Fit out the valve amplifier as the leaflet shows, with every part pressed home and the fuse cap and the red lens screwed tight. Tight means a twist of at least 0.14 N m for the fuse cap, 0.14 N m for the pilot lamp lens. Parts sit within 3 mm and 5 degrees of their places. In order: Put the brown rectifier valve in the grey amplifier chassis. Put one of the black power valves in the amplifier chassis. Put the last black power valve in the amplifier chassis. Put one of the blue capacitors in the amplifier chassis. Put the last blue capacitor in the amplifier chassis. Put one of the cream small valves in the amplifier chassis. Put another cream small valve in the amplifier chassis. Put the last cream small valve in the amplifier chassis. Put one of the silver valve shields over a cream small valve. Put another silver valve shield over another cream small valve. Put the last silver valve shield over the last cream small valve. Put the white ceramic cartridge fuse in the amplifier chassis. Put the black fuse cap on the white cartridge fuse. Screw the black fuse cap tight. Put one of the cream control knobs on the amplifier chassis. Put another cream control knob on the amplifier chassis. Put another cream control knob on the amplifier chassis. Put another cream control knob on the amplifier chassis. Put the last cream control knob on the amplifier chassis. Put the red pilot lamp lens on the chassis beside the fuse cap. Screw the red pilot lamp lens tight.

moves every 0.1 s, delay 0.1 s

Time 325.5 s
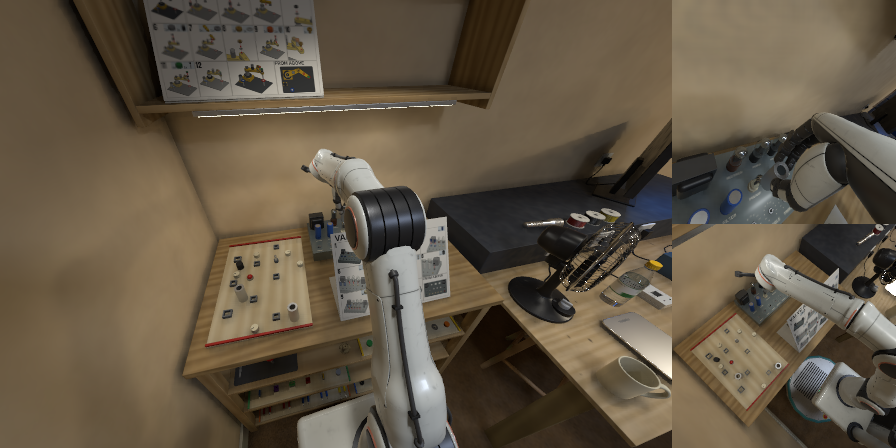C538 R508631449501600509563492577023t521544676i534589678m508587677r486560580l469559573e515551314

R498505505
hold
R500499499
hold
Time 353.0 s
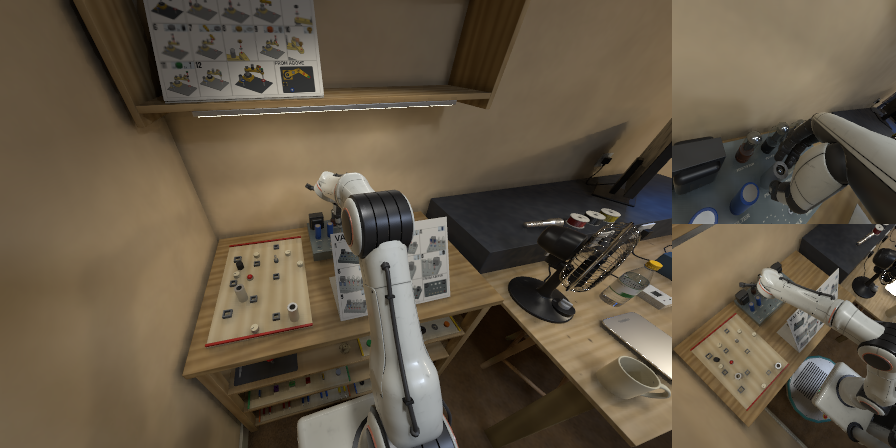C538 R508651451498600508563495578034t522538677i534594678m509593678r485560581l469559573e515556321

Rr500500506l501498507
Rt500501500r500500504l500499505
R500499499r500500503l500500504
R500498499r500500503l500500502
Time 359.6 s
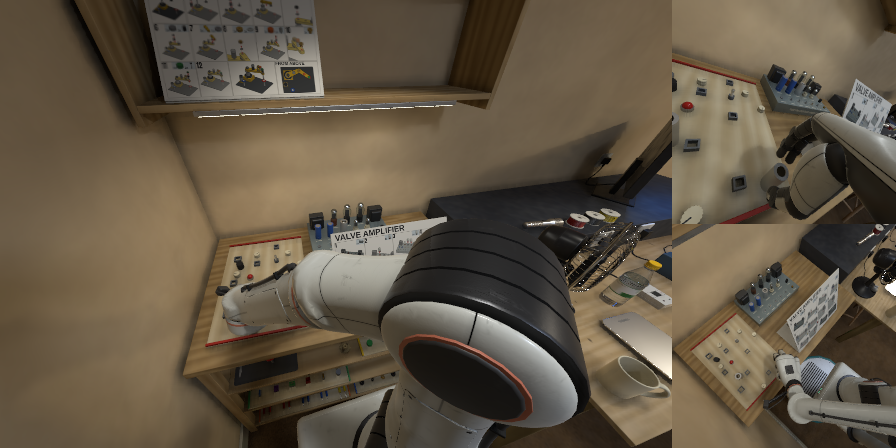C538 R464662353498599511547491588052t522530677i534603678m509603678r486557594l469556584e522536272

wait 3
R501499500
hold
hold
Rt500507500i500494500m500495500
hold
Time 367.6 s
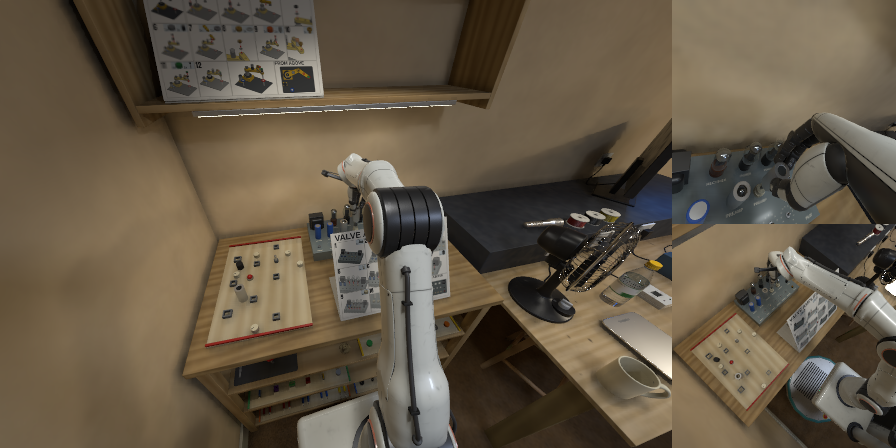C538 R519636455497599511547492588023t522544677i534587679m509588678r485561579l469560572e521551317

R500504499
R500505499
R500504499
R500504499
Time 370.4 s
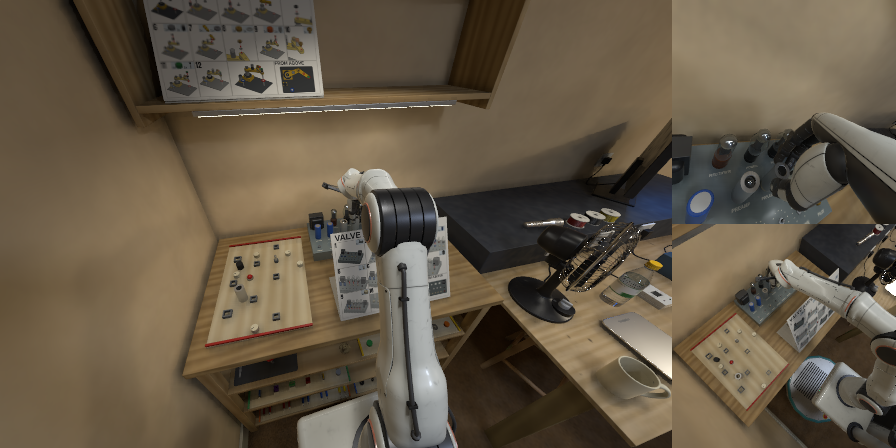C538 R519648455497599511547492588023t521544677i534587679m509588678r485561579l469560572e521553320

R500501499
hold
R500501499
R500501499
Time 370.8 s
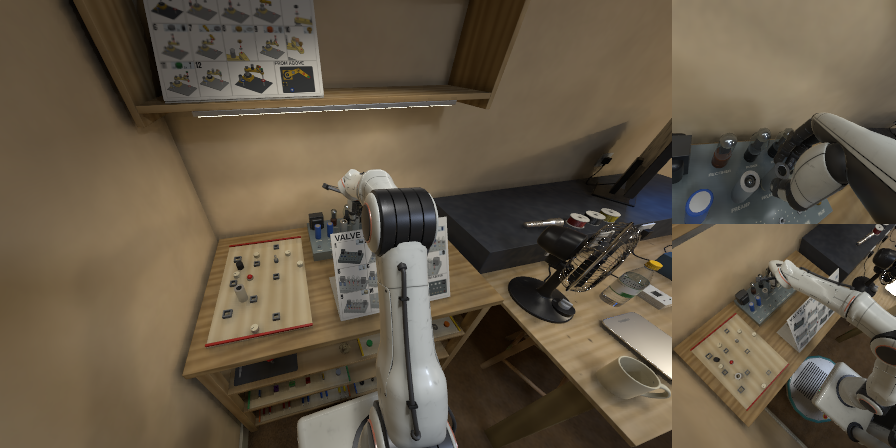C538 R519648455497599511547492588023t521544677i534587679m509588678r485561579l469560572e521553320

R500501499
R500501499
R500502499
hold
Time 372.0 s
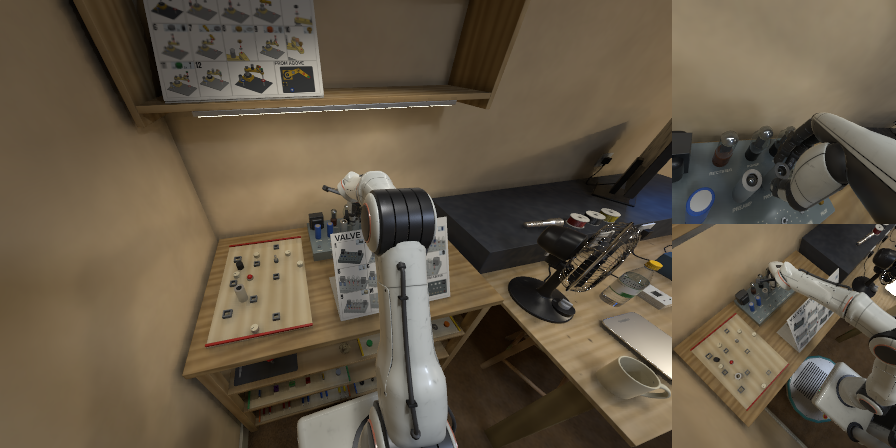C538 R519650456497599511547492588023t521544677i534587679m509588678r485561579l469560572e521554321

R500501498
R500501499
R500501499
R501501499t502532489i497481493
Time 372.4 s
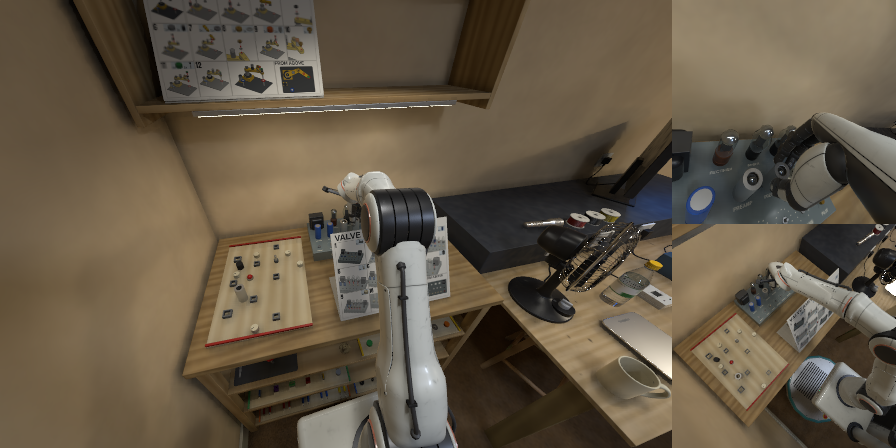C538 R519651456497599511547492588023t521544677i534587679m508588678r485561579l469560572e521554321

hold
R500502498
hold
R500499499
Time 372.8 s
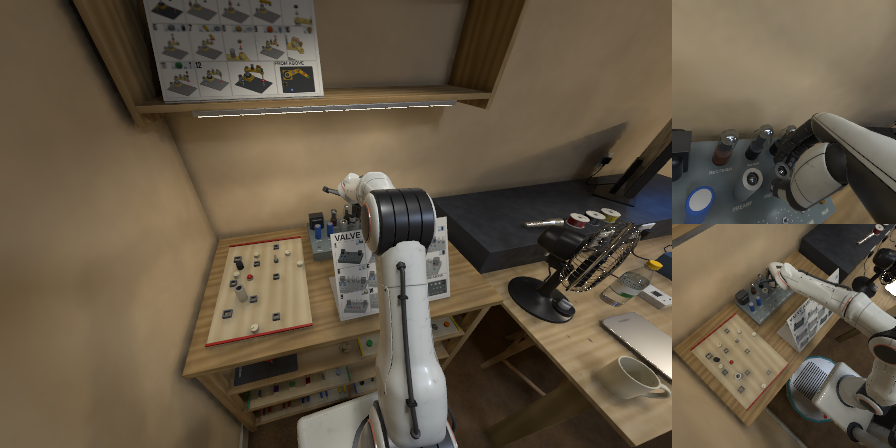C538 R519651456497599511547492588023t521544677i534587678m508588678r485561579l469560572e521554321

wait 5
R500498498
R500497498
R499496498
hold
hold
R500495498
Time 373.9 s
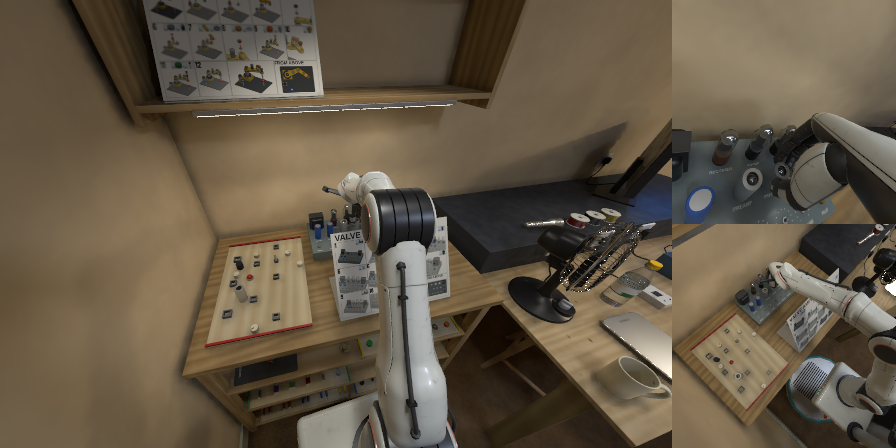C538 R521651454497599511548492588023t521544677i534587678m508589678r485561579l469560572e522554319

hold
R500496499
hold
hold
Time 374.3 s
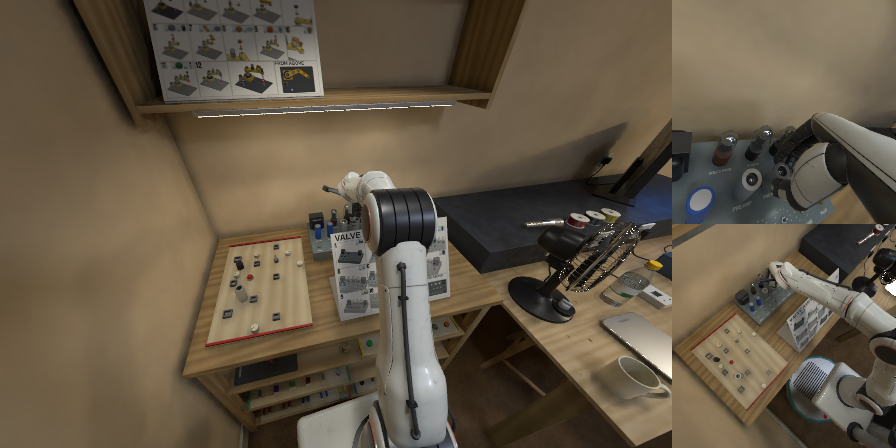C538 R519650455497599511547492588023t520544677i534587678m508589678r485561579l469560572e521554320

hold
R500497499
R500494499
R500492499
R500493499
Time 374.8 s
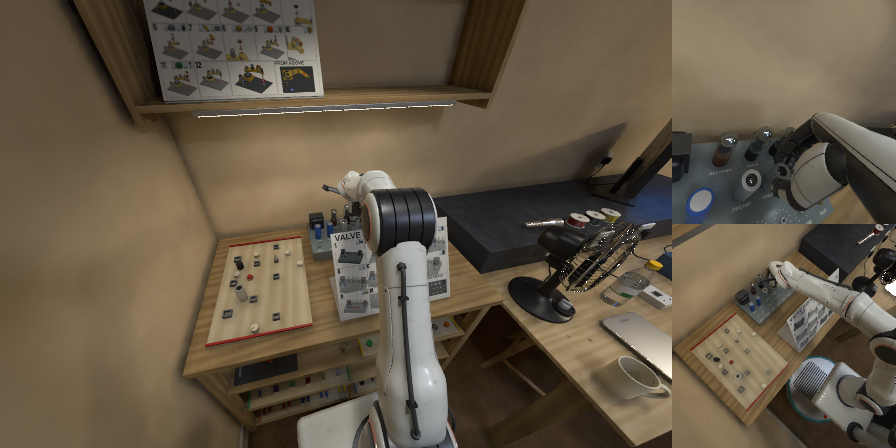C538 R521649454497599511547492588023t520544677i534587678m508589678r485561579l469560572e522554319

R500495499t504532489
hold
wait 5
R501500499
R501501499
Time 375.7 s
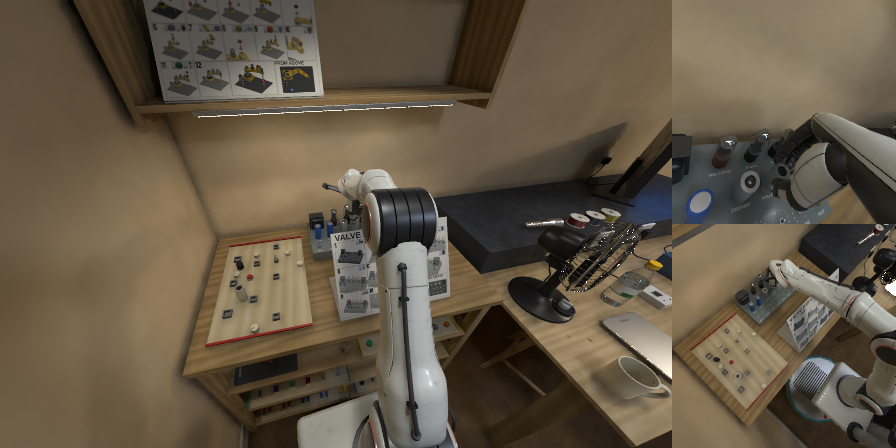C538 R519648455497599511547492588023t520544677i534587678m508589678r485561579l469560572e521553320

hold
R500501499
R500501499
R500502499t505532489i496481493
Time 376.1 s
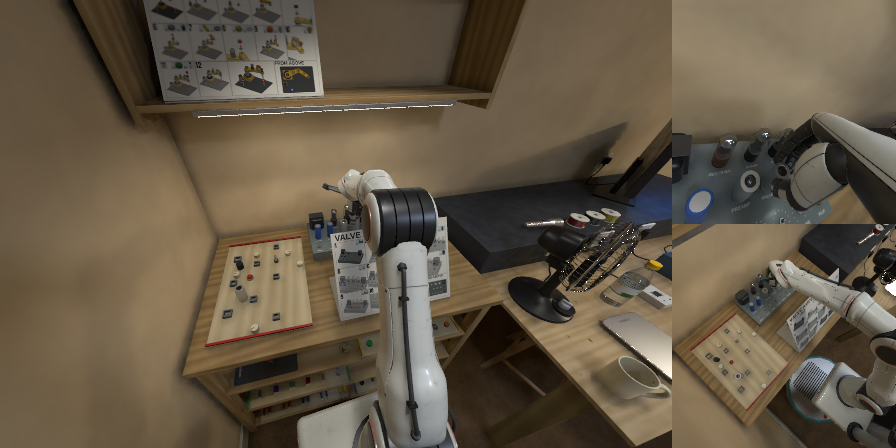C538 R519649455497599511547492588023t520544677i534587678m508589678r485561579l469560572e521553320

R500502499
hold
R500501498
R500502498
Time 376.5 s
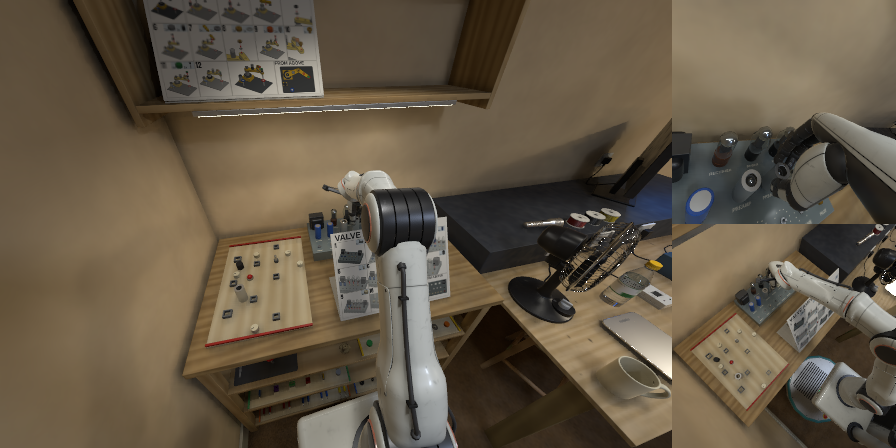C538 R519650455497599511547492588023t521544677i534587678m508588678r485561579l469560572e521554320

hold
R500502499
hold
R500502499
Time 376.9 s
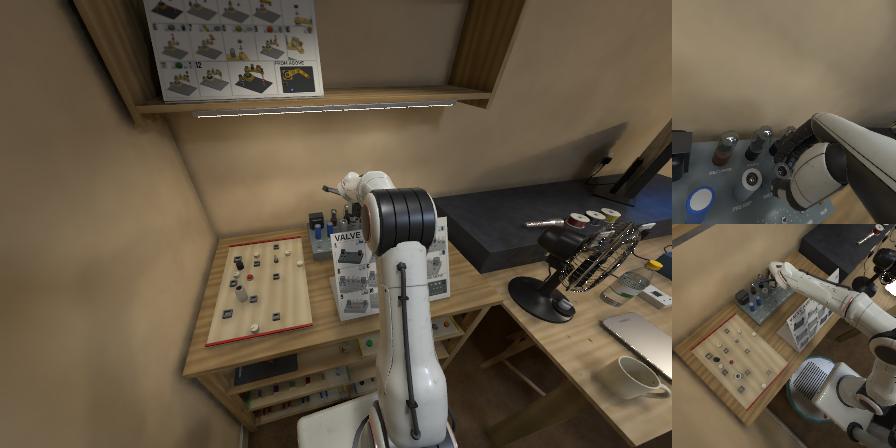C538 R519650455497599511547492588023t521544677i534587678m508588678r485561579l469560572e521554320

hold
R501502499
R501502499
R500503498
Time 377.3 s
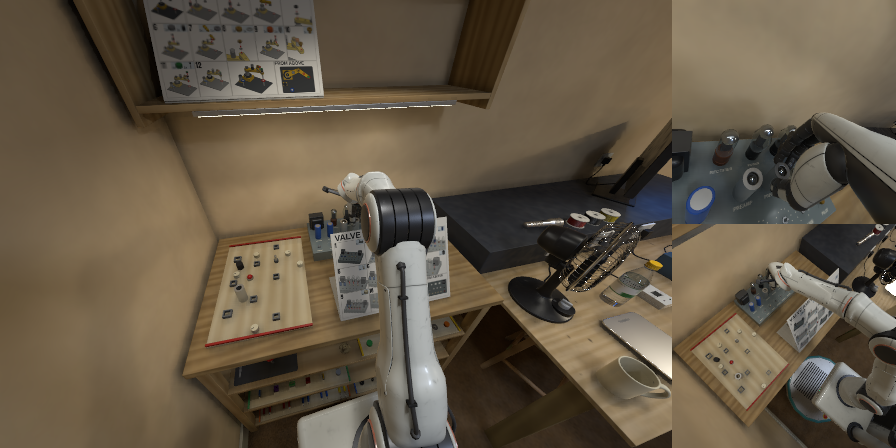C538 R519651456497599511547492588023t521544677i534587678m508588678r485561579l469560572e521554321

R500503498
R500504498
R500505498
R500506498
R500507498
R500508498
R500499499
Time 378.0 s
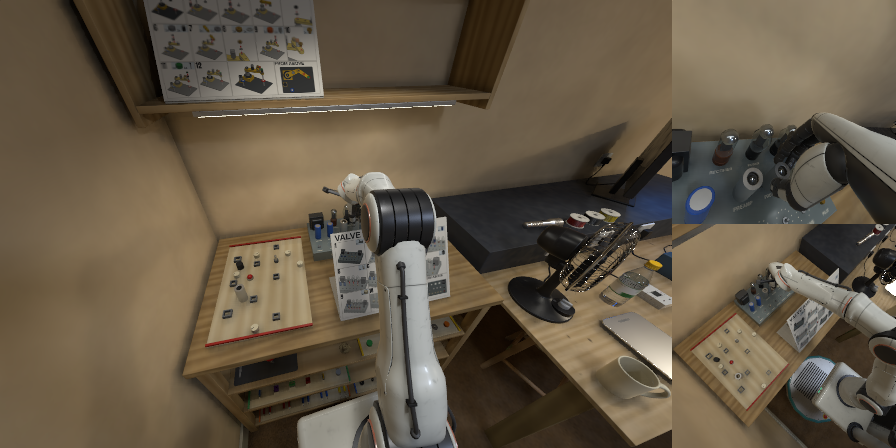C538 R519652456497599511547492588023t521544677i534587678m508588677r485561579l469560572e521554321

hold
hold
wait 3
R500499498
hold
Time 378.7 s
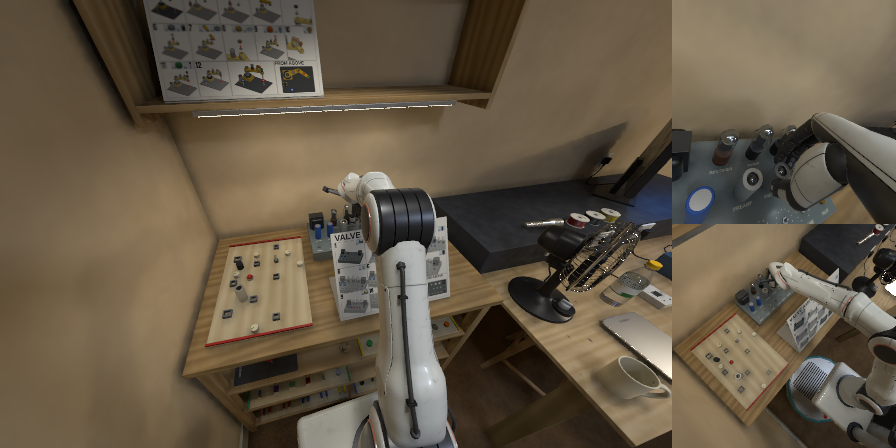C538 R521651455497599511547492588023t521544677i534587678m508588678r485561579l469560572e522554320

hold
hold
hold
R500498498
hold
hold
hold
R500497498
hold
R500499499
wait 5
R500499498t503524492i497485495m500489495
Rt501508498i499495499m500496499
Rt500499500i500501500m500501500
Rt500499500i500501500m500501500
Rt500498500i500501500m500501500
Rt500498500i500501500m500502500
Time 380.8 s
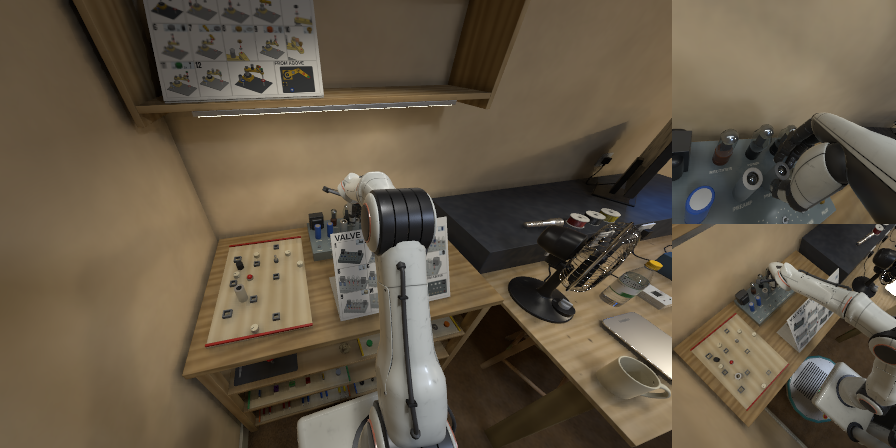C538 R519651455497599511547492588028t521542677i534590679m508591678r485561579l469560572e521554321

Rt500495500i499506500m500505500r500499502l500499502
Rt500496500i499506499m500505500
Rt500498500r500497508l501497507
Ri500500499m501500500r500498506l502496506
Rr501496506l501498507
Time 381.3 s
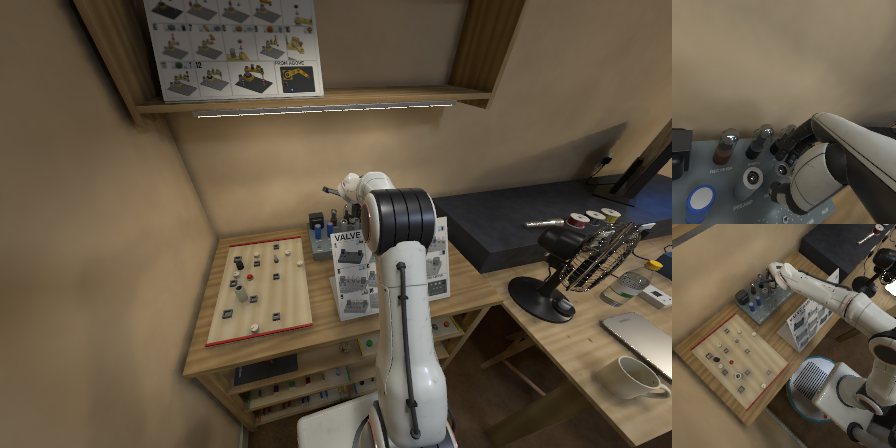C538 R521651454497599511547492588037t521538677i533596678m508596678r486559583l469558575e522554320

Rm500498500r501498505l501499505
R501498499l500501504
R501494499r500500503l501500503
R500489499r499501502
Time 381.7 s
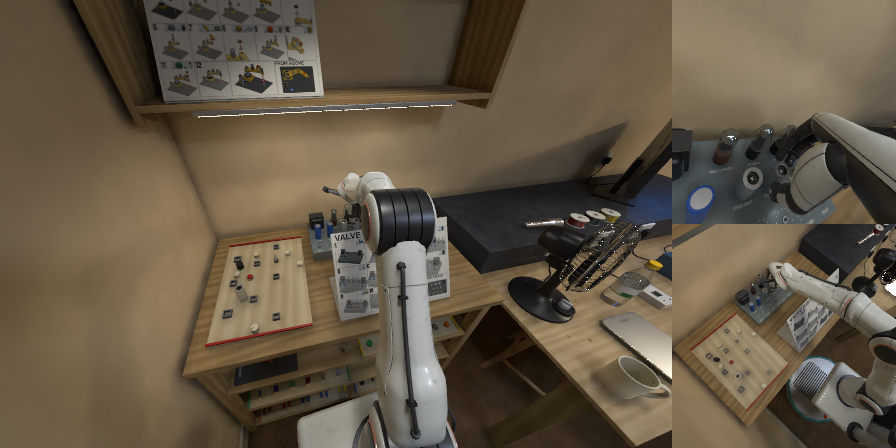C538 R521651454497599511547492588036t521538677i533595678m509595678r487556591l470555583e522554320

R500482499r499501502
R500477499
R500479499
R500486499
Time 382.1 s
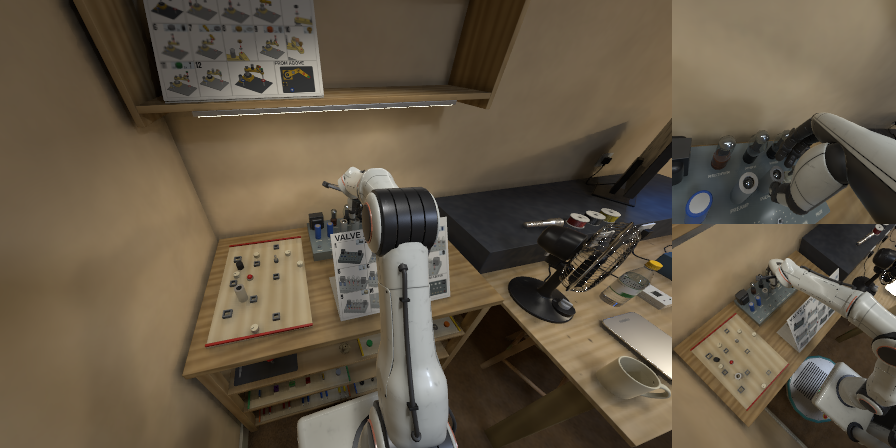C538 R521645454497599511547492588036t521538677i533595678m509594678r486557593l470555585e522552318

hold
R501498499
hold
hold
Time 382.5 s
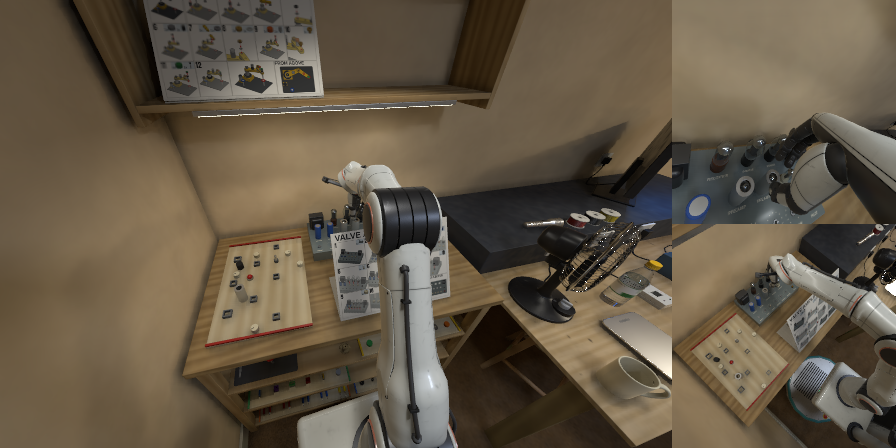C538 R521641454497599511547492588036t521538677i533595678m509594678r486557593l470555585e523552317

R498498496t501497500i500503501m500503500
R495498491500499500500t501492500i500508501m500509500
R489496482i500507500
R485495475500499499500t500495500
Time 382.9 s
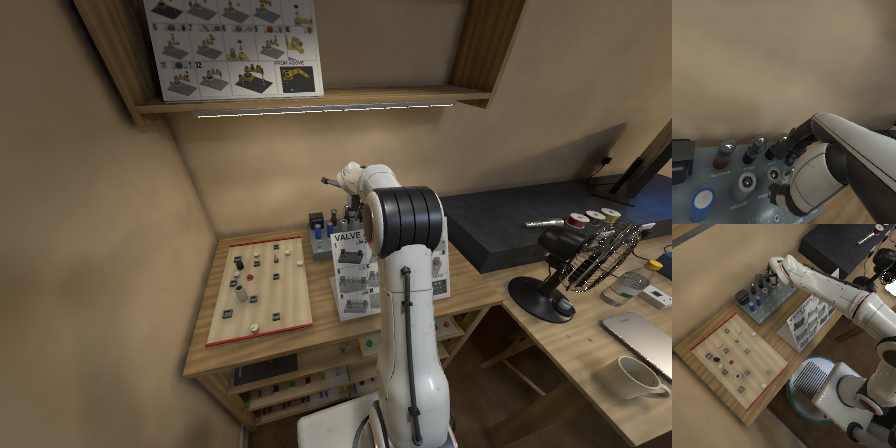C538 R519641454497599511547492588042t521535677i533598678m509598678r486557593l470555585e521551316

R480495468500498499500
R477496465500497499500i500501500
R472497466500496499500
R469498469499496500500
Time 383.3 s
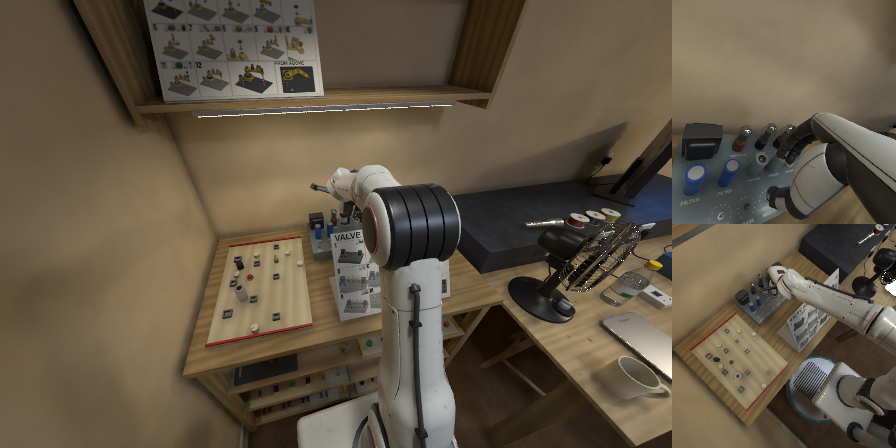C538 R509639439498599512544490589052t521530677i533603678m509603678r486557593l470555585e519545306

R466500473499495500500
R464501475499494500500
R463501476499493501500
R463500476499494501500
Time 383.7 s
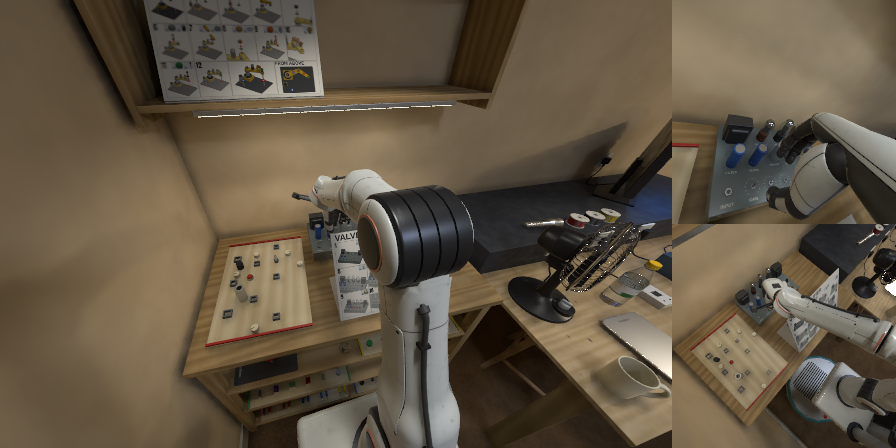C538 R497639429498599512537490592052t521530677i533603678m509603678r486557593l470555585e519541296

R463500477499494501500
R463501476499493501500
R464500476500493501500
R463501476500494501500
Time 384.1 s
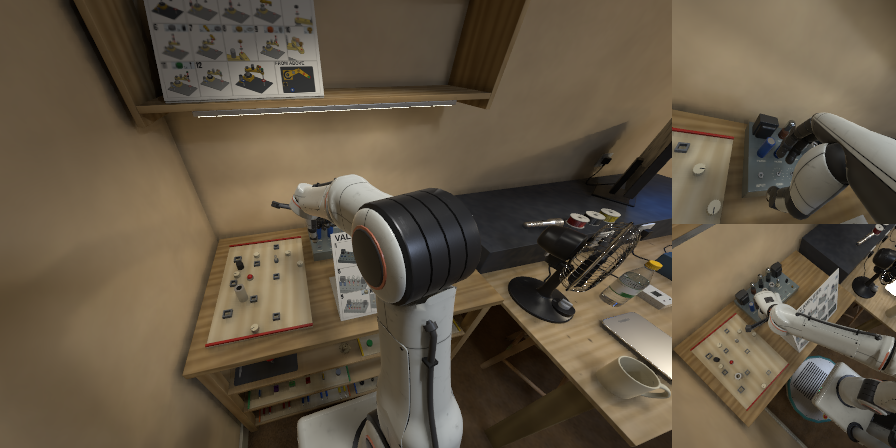C538 R479640417496599512527490596052t521530677i533603678m509603678r486557593l470555585e517540291

R464501477500494501500
R463502477499493501500
R464501476499493501500
R464501476500493501500
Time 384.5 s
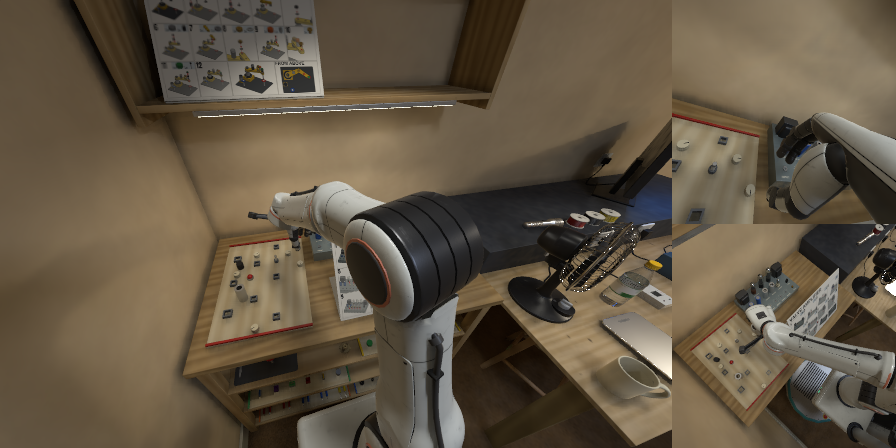C538 R464641409495599512520489597052t521530677i533603678m509603678r486557593l470555585e515539287

R464501476500493501500
R464501476500494501500
R465501475499494501500
R465502474499493501500
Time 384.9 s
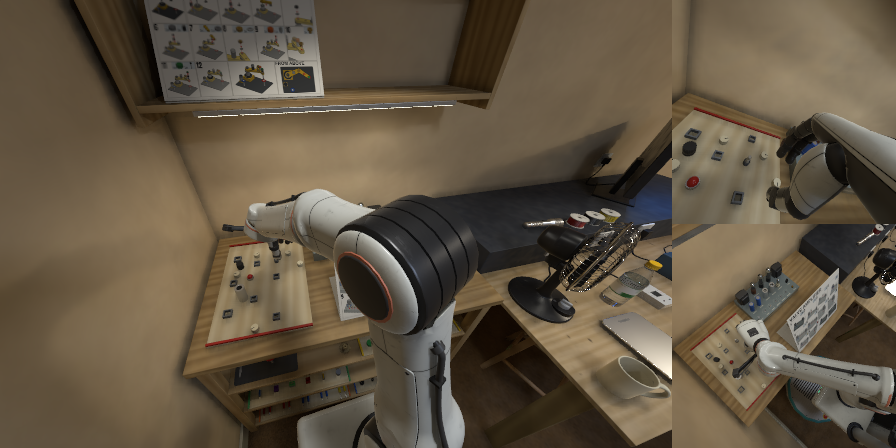C538 R446641397493599512509489599052t521530677i533603678m509603678r486557593l470555585e513539284

R467505473499493501500
R469507471500493501500
R470507471500493502500
R470507470499493502500
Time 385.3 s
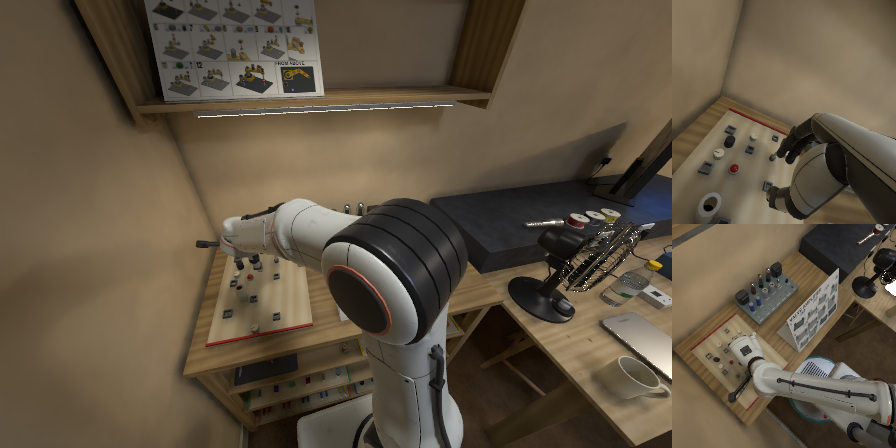C538 R432644385492599511499489599052t521530677i533603678m509603678r486557593l470555585e511539282

R470509471499493501500
R471511472499494501500
R477514477499496501500
R484516484499497501500
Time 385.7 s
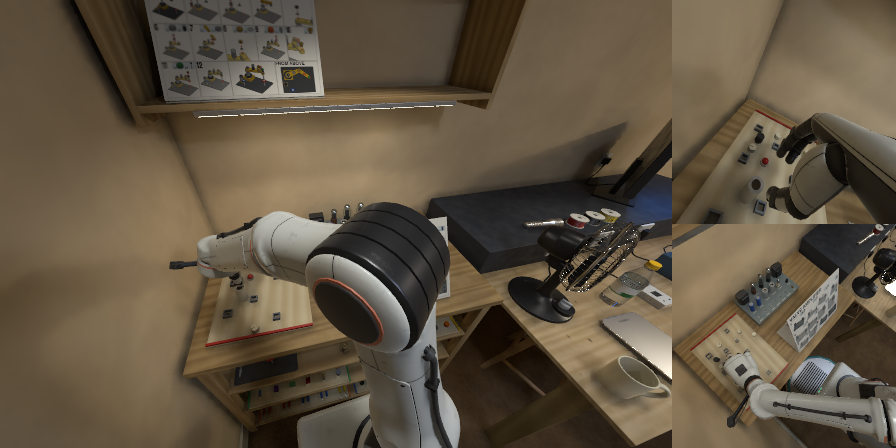C538 R421648376490599510491489599052t521530677i533603678m509603678r486557593l470555585e509539283

R490513491
R495509495
R499504498500500501500
hold
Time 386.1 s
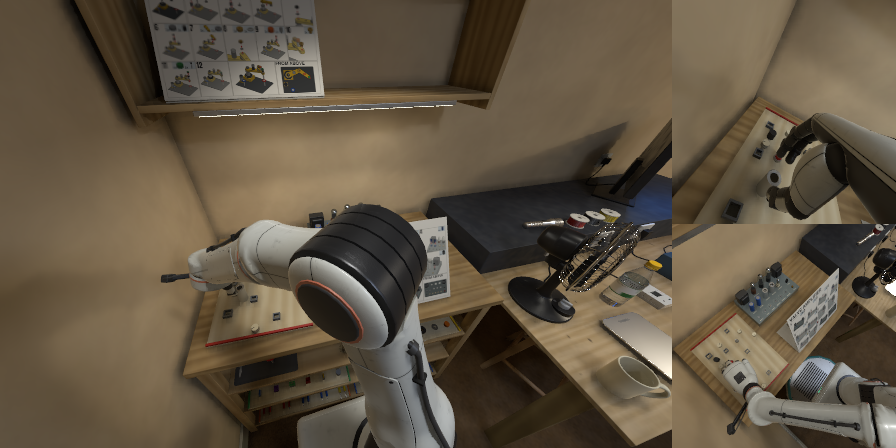C538 R414654369489599509489490599052t521530677i533603678m509603678r486557593l470555585e504540282

R501499500
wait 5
R502499500
hold
hold
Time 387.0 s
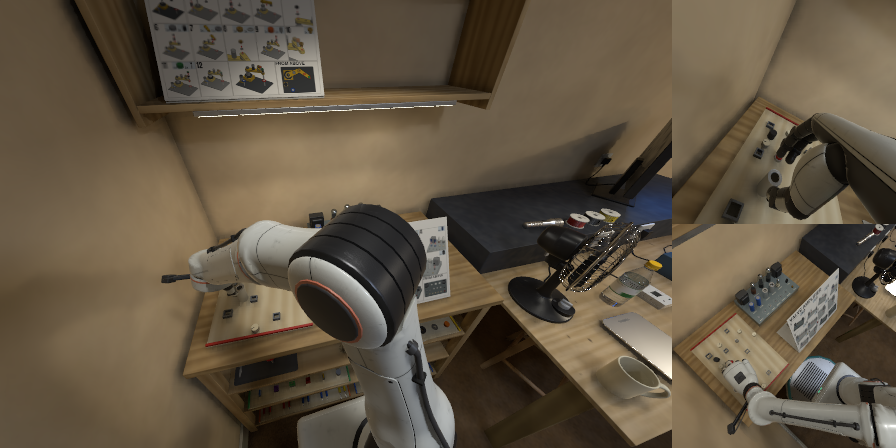C538 R415654371489599509489490599052t521530677i533603678m509603678r486557593l470555585e505541284

hold
R502500500
R502503501
R502508501
R502512500
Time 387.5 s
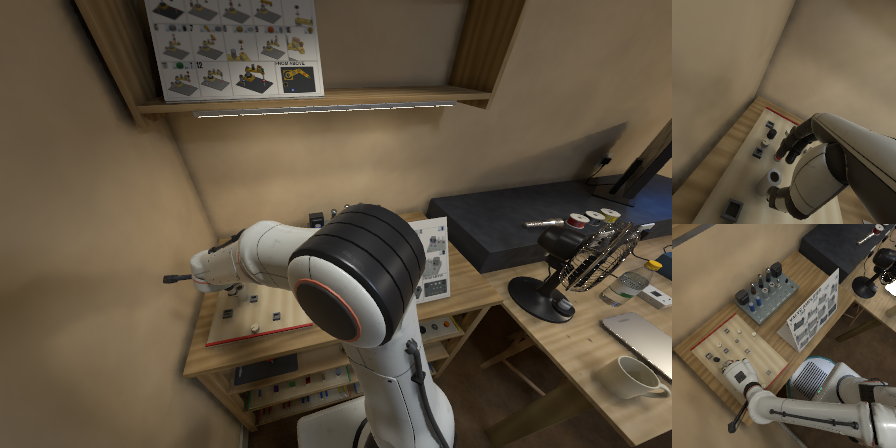C538 R416655372489599509489490599052t521530677i533603678m509603678r486557593l470555585e505541285

R502513500
R501512500
R501509500
R501506499
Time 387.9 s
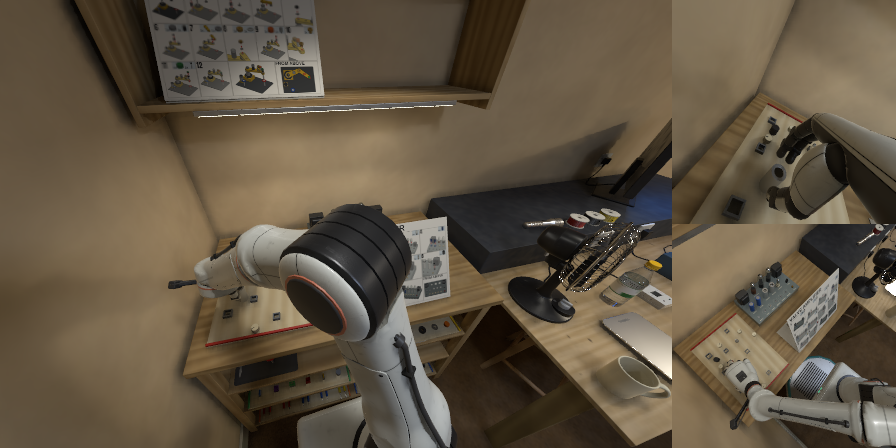C538 R414661370489599509489490599052t521530677i533603678m509603678r486557593l470555585e501542285

hold
hold
R501499500
R501499500
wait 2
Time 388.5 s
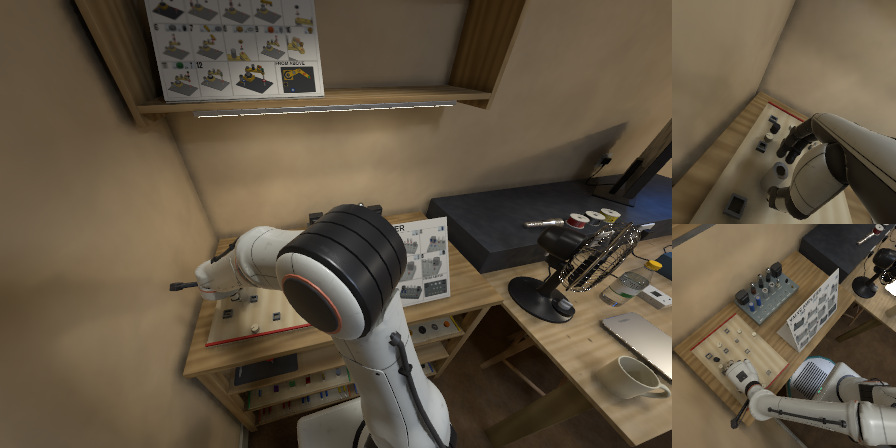C538 R416662372489599509489490599052t521530677i533603678m509603678r486557593l470555585e501542287

Rt500506500i500495500m500494500
hold
Ri500495500m500494500
Rt500504500i500495500m500494500
Rt500504500i500495500m500494500
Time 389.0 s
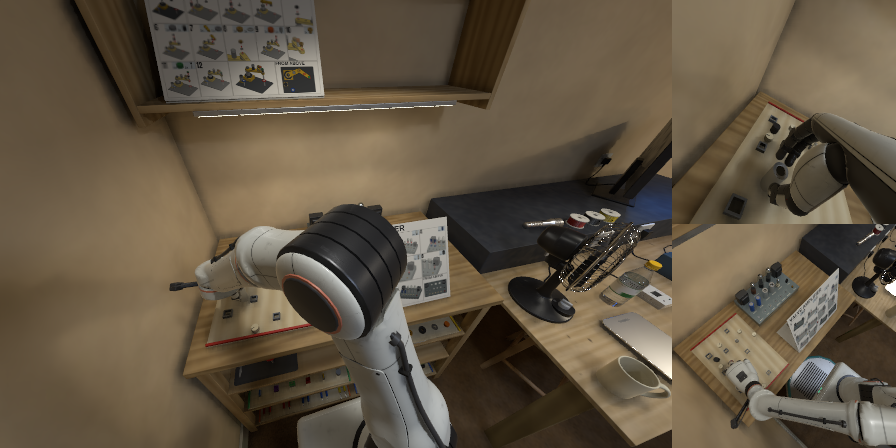C538 R414662370489599509489490599041t522535677i533598678m509597678r486557593l470555585e500542285

Rt500504500i500495500m500494500
Rt500505500i500495500m500494500
Rt500505500i500495500m500494500
Rt500505500i500495500m500494500
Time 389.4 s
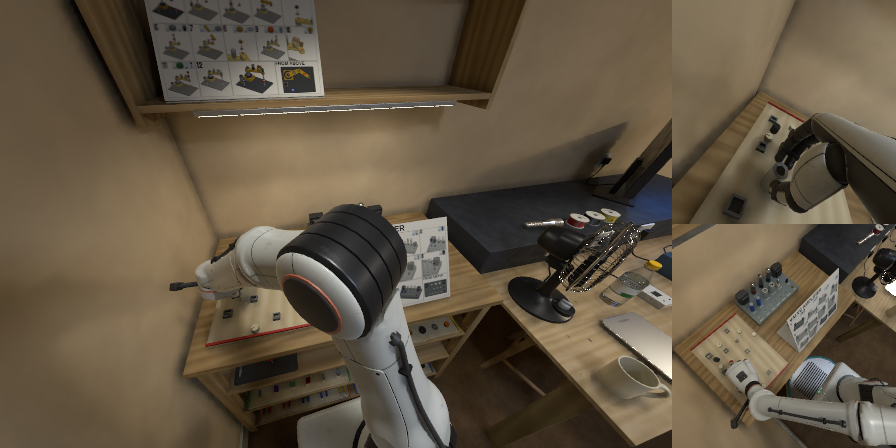C538 R414662370489599509489490599028t522540677i533591678m509589678r486557593l470555585e500542285

Rt500501499i500499499m500499499
Rt500505498i500498499m500498498r500501499l500500498
Rt500507498r500500496l500500496
hold
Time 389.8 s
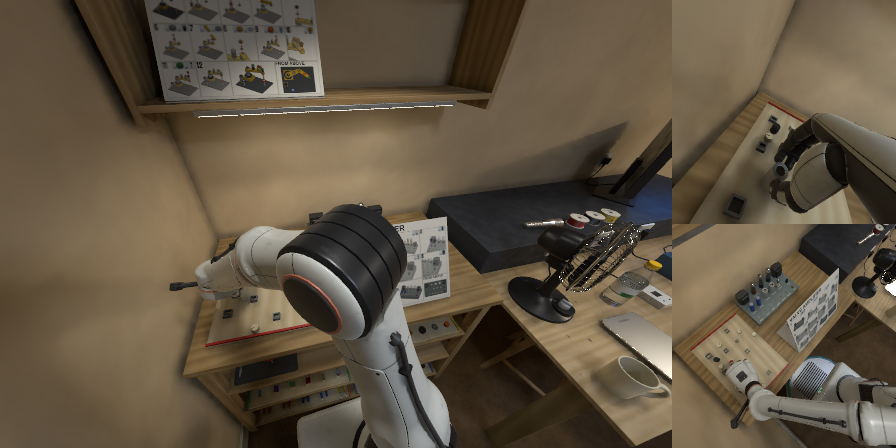C538 R414662370489599509489490599027t522541676i534590678m509588678r486557593l470556584e500542285

Rt500505499r500500496l501501496
Rm500497499r500500496l501501496
Rr500501496
Rr500501497l500501497
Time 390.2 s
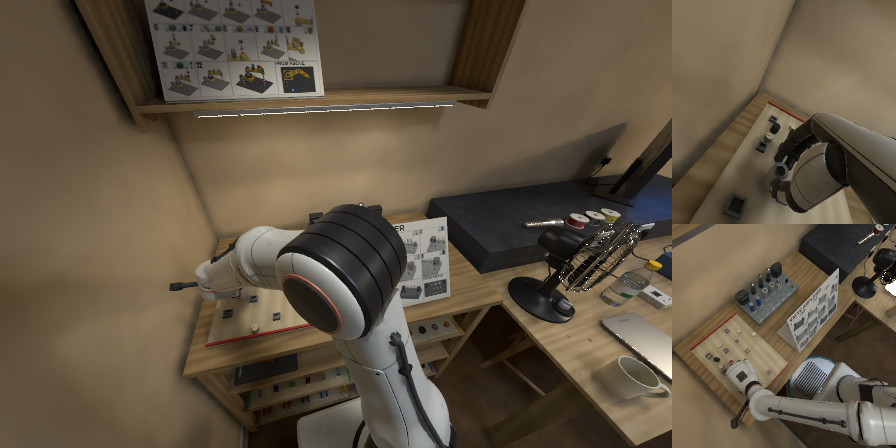C538 R414662370489599509489490599026t522542676i534590678m509588678r486557587l470557578e500542285

hold
Rr500502498
Rt501512497i499494499m500494498r500502499
R501497500t502523494i498489497m500489496
R501496500t503532489i497485495m499485494r499501498l500501499
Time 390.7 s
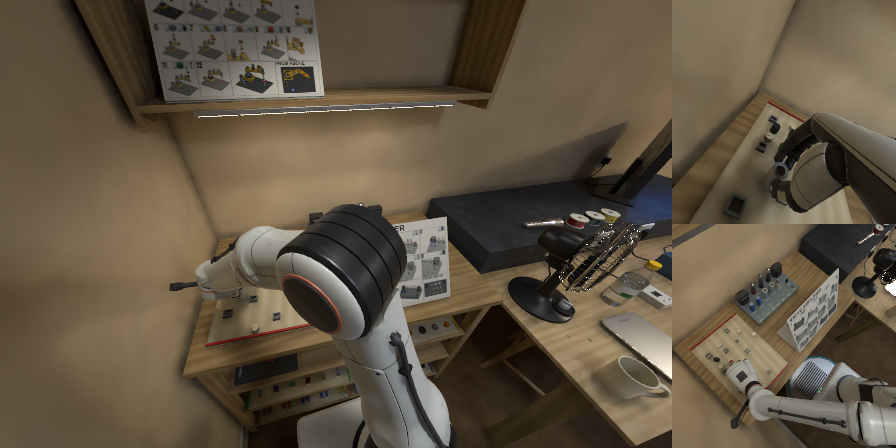C538 R414662370489599509489490599025t522542676i534589678m509587678r486559584l470557576e500542285

R501494500r499501497l500501498
R501492499t503532489i498484495m499484494r499501497l500501497
R501490499r500501497
R504486502r500501498l500501498
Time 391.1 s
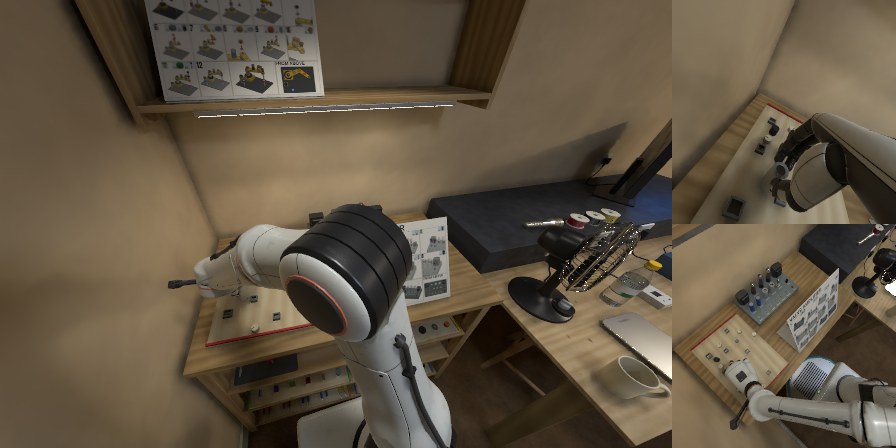C538 R414659370489599509489489599023t522543676i534589678m509587678r485560581l469559574e501542284

R509480507500501500500
R515475513500503500500
R522475518500505500500
R527475523500506500500
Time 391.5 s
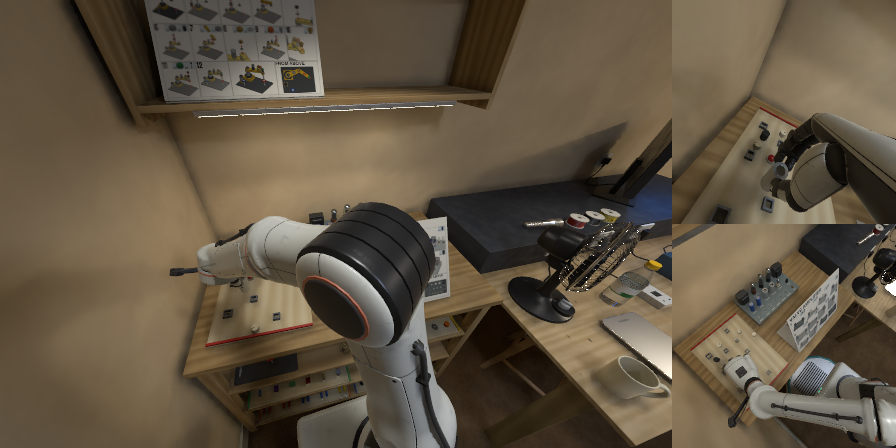C538 R420651376489599510492489599023t522543676i534589678m509586678r486561580l469560572e506540284

R530476526500506500500
R531480527500507500500
R533485526501507499500
R534488526501508499500
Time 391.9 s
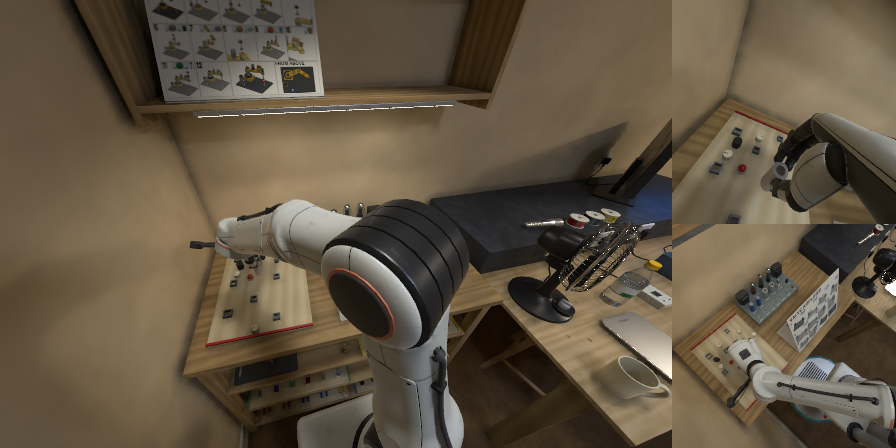C538 R433642387490599510501490599023t522543676i534589678m509586678r486561580l469560572e512539283

R535490527501508500500
R535491527500508500500
R536491527500508499500
R535491526501508499500
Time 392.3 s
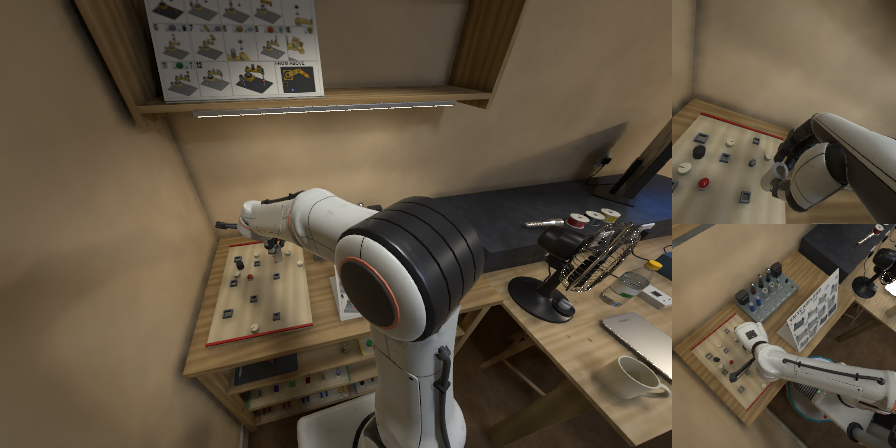C538 R445638396491599511511490599023t522543676i534589678m509586678r486561580l469560572e514538283

R536491526501508499500
R536491526501508500500
R535491526501508500500
R537491525501508499500
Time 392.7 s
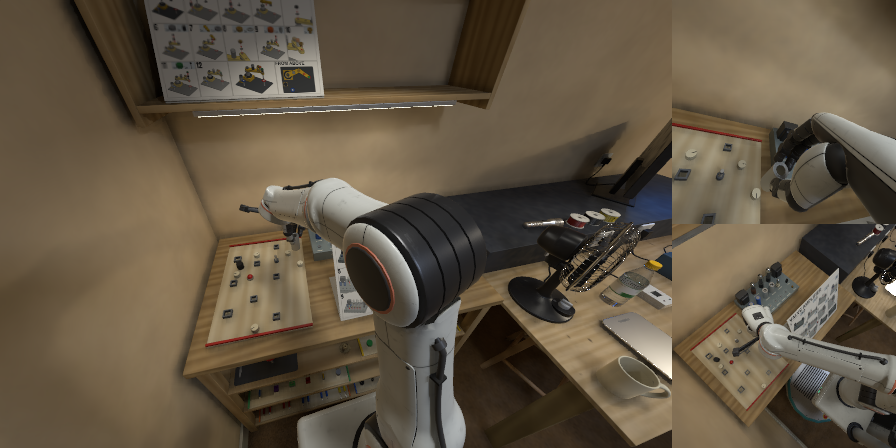C538 R460635408492599512523490597023t522543676i534589678m509586678r486561580l469560572e515538285

R538492523501507499500
R539494521500506499500
R540495520500506499500
R540495518501506500500
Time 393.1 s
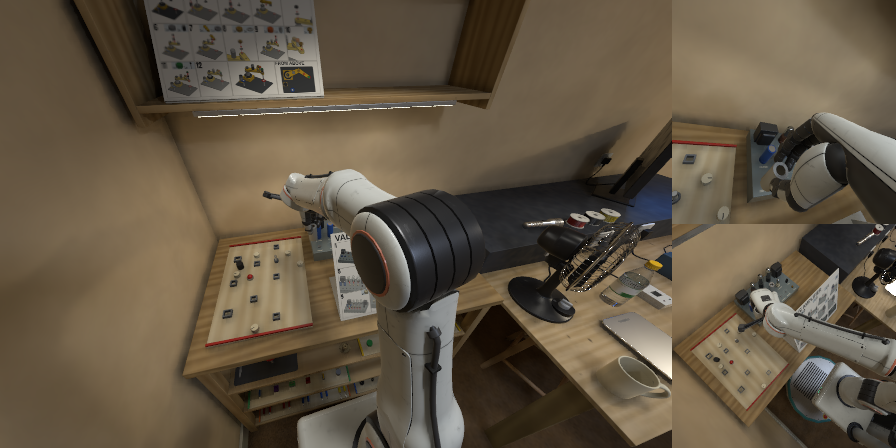C538 R478632419494599512533490594023t522543676i534589678m509586678r486561580l469560572e517539289

R541494517501505500500
R541494517501505499500
R540495518500506499500
R540495518500506499500
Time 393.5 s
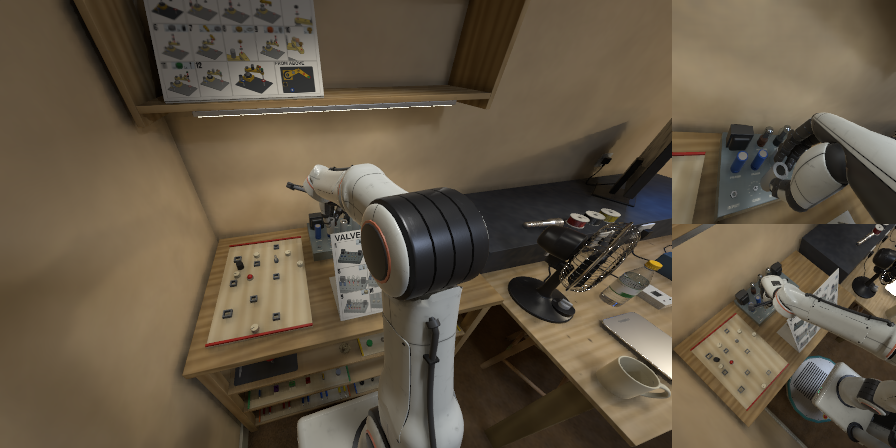C538 R496630427495599513541490591023t522543676i534589678m509586678r486561580l469560572e519540292

R541496518501506499500
R541495518501506499500
R540495519500505499500
R539496520500504500500
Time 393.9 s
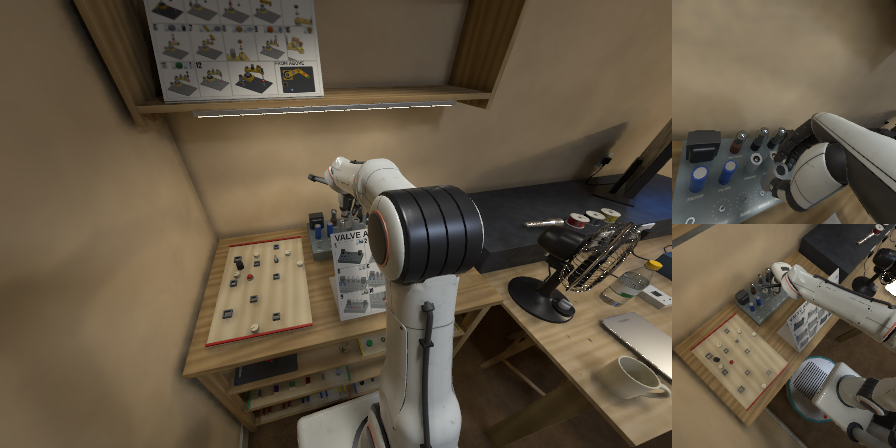C538 R513628436496599513548491587023t522543676i534589678m509586678r486561580l469560572e522541297

R537498523501503500500
R535500527501502499500
R533501529
R527504528
